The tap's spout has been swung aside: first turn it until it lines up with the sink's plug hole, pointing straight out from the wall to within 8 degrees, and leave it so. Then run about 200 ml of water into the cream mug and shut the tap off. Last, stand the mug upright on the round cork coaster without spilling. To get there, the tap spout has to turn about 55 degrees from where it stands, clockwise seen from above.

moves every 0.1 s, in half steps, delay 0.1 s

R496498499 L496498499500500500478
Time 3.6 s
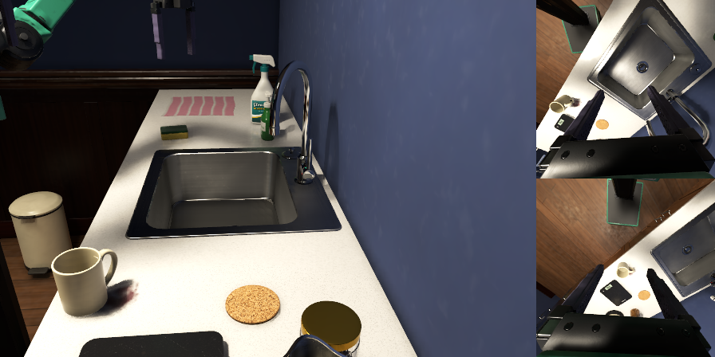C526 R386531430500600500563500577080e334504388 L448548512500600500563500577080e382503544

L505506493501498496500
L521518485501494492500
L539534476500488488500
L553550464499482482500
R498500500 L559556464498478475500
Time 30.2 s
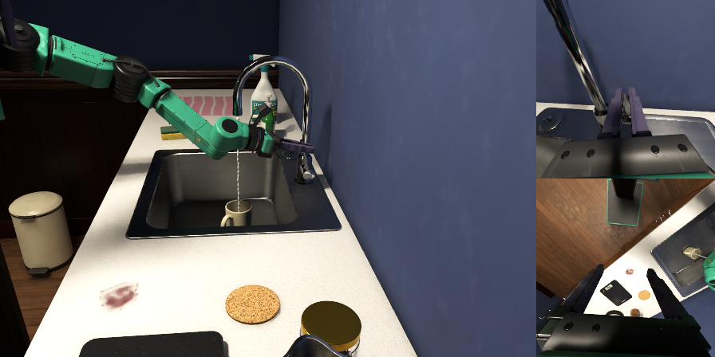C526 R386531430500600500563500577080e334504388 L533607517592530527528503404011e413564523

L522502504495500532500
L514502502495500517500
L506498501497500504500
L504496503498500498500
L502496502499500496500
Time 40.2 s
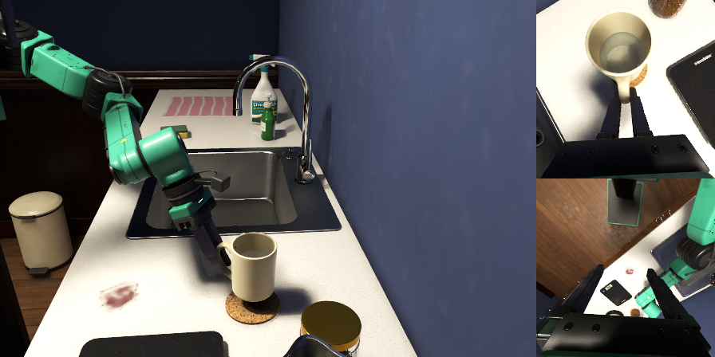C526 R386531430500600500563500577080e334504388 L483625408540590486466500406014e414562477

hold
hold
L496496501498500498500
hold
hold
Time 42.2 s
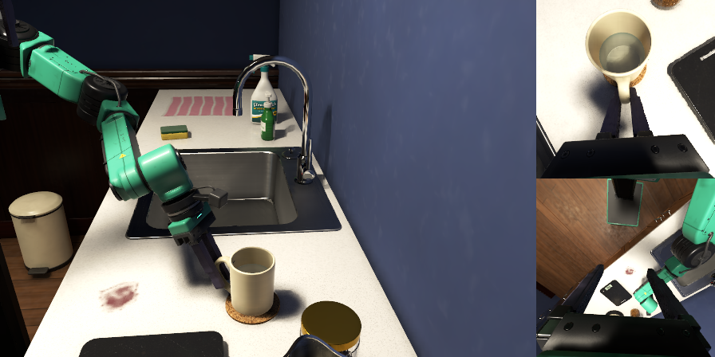C526 R386531430500600500563500577080e334504388 L483631407541590484464500407014e412564475

hold
hold
hold
hold
hold
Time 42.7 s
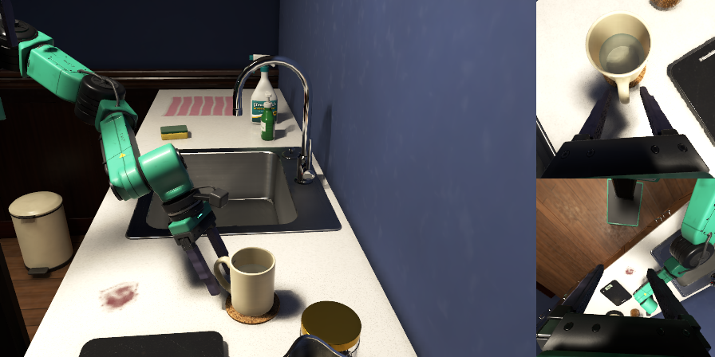C526 R386531430500600500563500577080e334504388 L483630407541590484464500407052e412564474

hold
hold
hold
hold
L495498503
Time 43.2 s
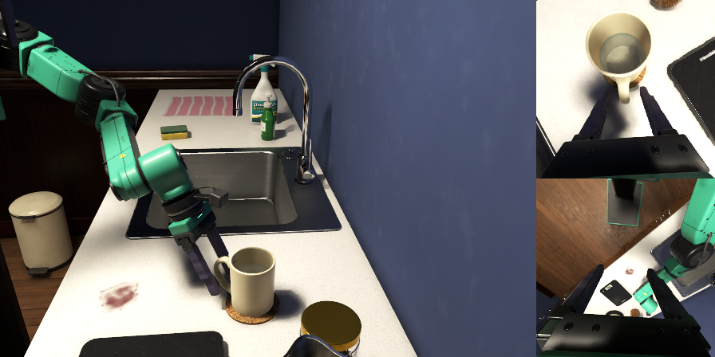C526 R386531430500600500563500577080e334504388 L483630407541590484464500407052e412564474

hold
hold
L487478504500500500518
L478458508
L471436513
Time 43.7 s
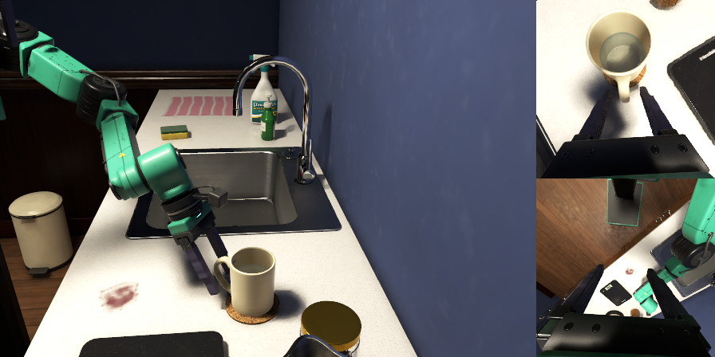C526 R386531430500600500563500577080e334504388 L481628407541590484464500407070e414564479

L465420516
L464418518
L467426515
L474444510
L483462505
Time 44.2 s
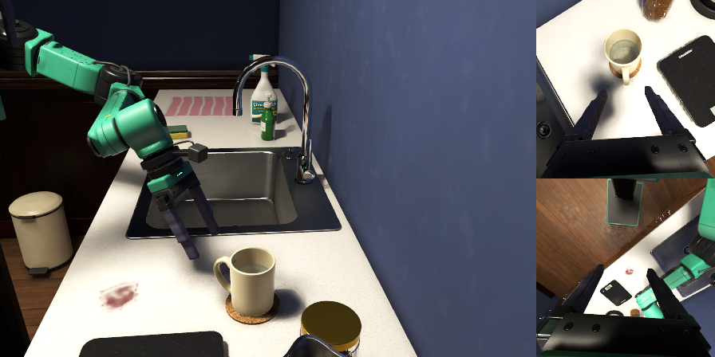C526 R386531431500600500563500577080e334504388 L474610411542589484464500407070e418561488

L491480503
hold
L496496499
hold
hold
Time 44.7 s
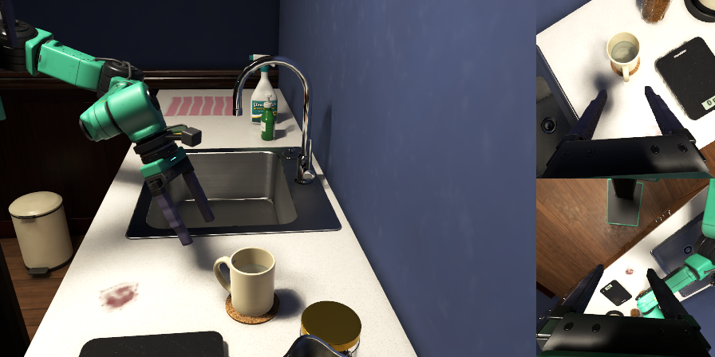C526 R386531430500600500563500577080e334504388 L472606411541590484464500407070e419559489

hold
hold
hold
hold
hold
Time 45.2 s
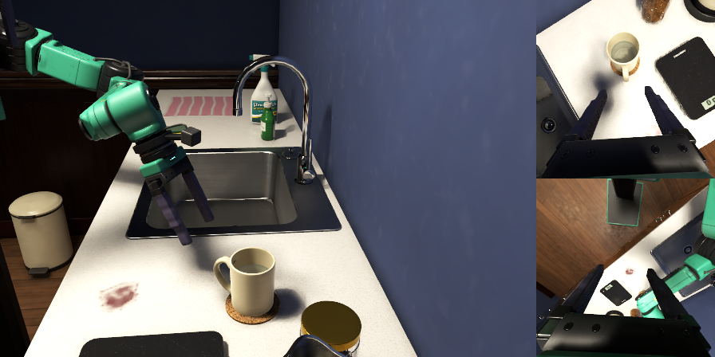C526 R386531430500600500563500577080e334504388 L472605411541590484464500407070e419559489

hold
hold
hold
hold
hold
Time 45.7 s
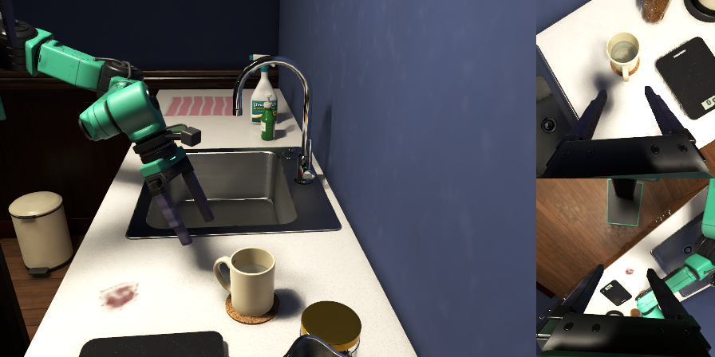C526 R386531430500600500563500577080e334504388 L472605411541590484464500407070e419559489

hold
hold
hold
hold
hold
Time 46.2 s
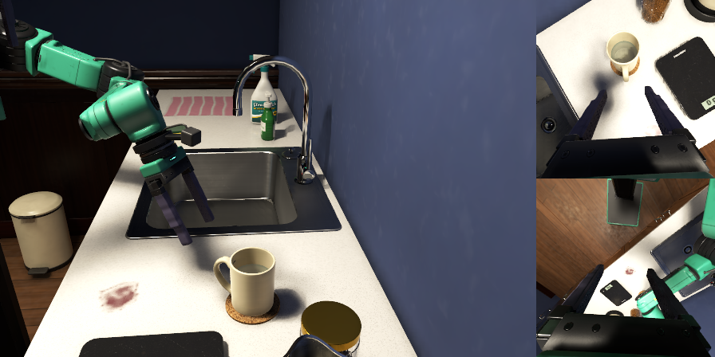C526 R386531430500600500563500577080e334504388 L472606411541590484464500407070e419559489

done
